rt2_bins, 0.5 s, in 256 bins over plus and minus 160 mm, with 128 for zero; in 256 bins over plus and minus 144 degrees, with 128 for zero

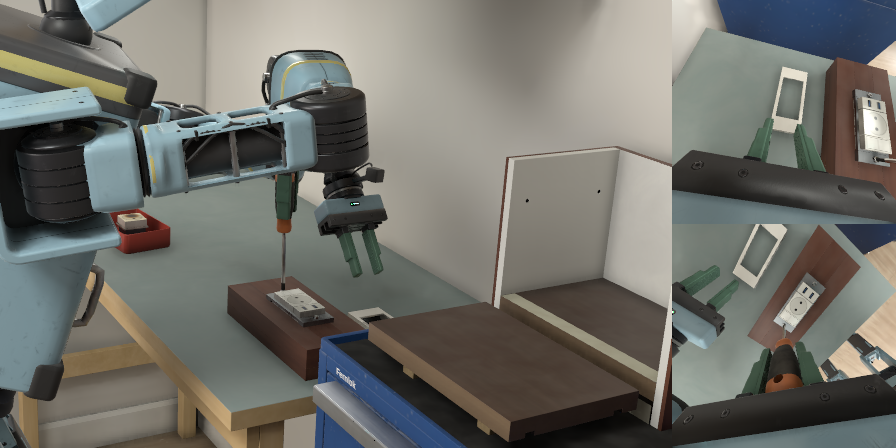R 411 58 204, 0 1 -100, -51 -86 0, 33. L 561 77 85, 12 -63 -77, -98 -18 0, 30. Base. Camera -88 -1563 728, 32 90 -31, 95 -32 5

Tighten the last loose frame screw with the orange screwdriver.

0 128 128 128 128 128 108 255 128 128 128 128 128 128 186 128 128 128
